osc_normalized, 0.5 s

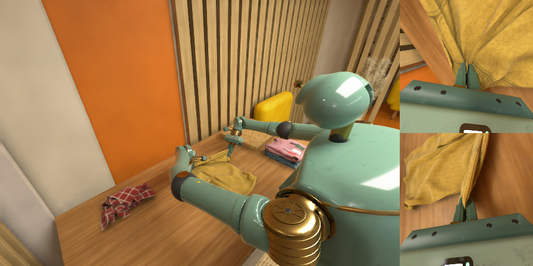R 635 -194 794, -13 67 -73, 98 0 -17, 4. L 705 31 794, 34 -43 -84, -40 74 -54, 5. Base. Camera 37 504 1477, 67 -55 -50, -66 -75 -6

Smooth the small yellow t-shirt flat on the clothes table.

[0.000, 0.000, 0.000, 0.000, 0.000, 0.000, 0.96, -0.005, 0.003, 0.008, 0.004, 0.008, 0.010, 0.45, 0.000, 0.000, 0.000]
